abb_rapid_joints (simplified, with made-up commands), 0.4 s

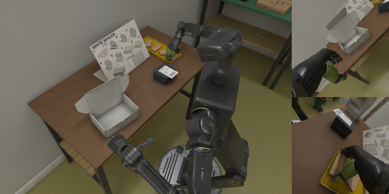R joints 59 80 -77 52 133 -84 -110, 358 -578 881, 0 0 -100, 29 96 0, 83, tips 16 -2 125, 21 97 126, 4 97 125, -13 97 122, -27 91 109. L joints 124 108 -113 128 100 -58 -15, 354 348 1041, 14 -10 -98, -81 57 -17, 46, tips 15 -16 124, 21 -77 125, 4 -77 125, -13 -78 121, -27 -79 109. Torso joints 438. Base. Camera 66 769 1984, 24 -61 -76, -93 -36 0
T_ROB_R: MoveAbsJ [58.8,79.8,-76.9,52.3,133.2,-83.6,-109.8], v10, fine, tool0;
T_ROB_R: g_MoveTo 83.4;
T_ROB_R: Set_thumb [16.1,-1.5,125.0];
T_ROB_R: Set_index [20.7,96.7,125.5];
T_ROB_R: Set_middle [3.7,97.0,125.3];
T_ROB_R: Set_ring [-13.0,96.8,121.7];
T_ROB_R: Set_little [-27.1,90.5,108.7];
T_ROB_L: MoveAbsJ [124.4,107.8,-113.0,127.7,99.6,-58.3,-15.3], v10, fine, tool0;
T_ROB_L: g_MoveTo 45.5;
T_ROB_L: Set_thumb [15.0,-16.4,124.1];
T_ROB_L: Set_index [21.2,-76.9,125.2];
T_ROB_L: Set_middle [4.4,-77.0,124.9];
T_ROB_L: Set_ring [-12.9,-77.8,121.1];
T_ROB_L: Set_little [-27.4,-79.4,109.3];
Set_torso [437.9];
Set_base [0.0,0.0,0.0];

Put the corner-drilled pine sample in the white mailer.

T_ROB_R: MoveAbsJ [63.0,82.7,-73.9,55.7,129.7,-88.0,-104.9], v150, fine, tool0;
T_ROB_R: g_MoveTo 68.4;
T_ROB_R: Set_thumb [15.6,28.6,124.7];
T_ROB_R: Set_index [20.9,79.5,126.3];
T_ROB_R: Set_middle [3.7,86.0,125.3];
T_ROB_R: Set_ring [-12.8,91.5,122.3];
T_ROB_R: Set_little [-27.1,92.6,108.6];
T_ROB_L: MoveAbsJ [124.4,107.7,-113.0,127.7,99.6,-58.2,-15.2], v10, fine, tool0;
T_ROB_L: Set_thumb [15.1,-16.2,124.2];
T_ROB_L: Set_index [21.2,-77.1,125.2];
T_ROB_L: Set_ring [-12.9,-78.0,121.2];
T_ROB_L: Set_little [-27.5,-79.5,109.3];
Set_base [0.0,0.1,0.0];
